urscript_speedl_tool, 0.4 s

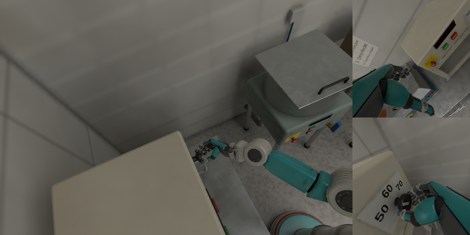R -48 633 222, -86 34 -39, -35 19 92, 25, tips 9 13 82, 14 49 83, 2 48 82, -8 44 80, -18 45 72. L 218 407 -66, 0 100 0, 93 0 36, 63, tips 10 8 81, 14 -69 82, 3 -70 83, -8 -70 80, -19 -69 68. Camera 1951, -16 86 49, 98 19 0

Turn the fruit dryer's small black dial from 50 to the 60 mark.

speedl(in_tool([-0.002, 0.002, 0.001, 0.26, 0.01, 0.69]), a=5) # right
rq_move(214) # right
set_thumb([-0.003, -0.015, 0.008]) # right
set_index([0.001, 0.009, 0.001]) # right
set_middle([-0.001, 0.003, 0.001]) # right
set_ring([0.000, 0.000, 0.000]) # right
set_little([0.000, 0.000, 0.000]) # right
speedl(in_tool([0.000, 0.000, 0.000, 0.00, 0.00, 0.00]), a=5) # left
rq_move(0) # left
set_thumb([0.000, 0.000, 0.000]) # left
set_index([0.000, 0.000, 0.000]) # left
set_middle([0.000, 0.000, 0.000]) # left
set_ring([0.000, 0.000, 0.000]) # left
set_little([0.000, 0.000, 0.000]) # left
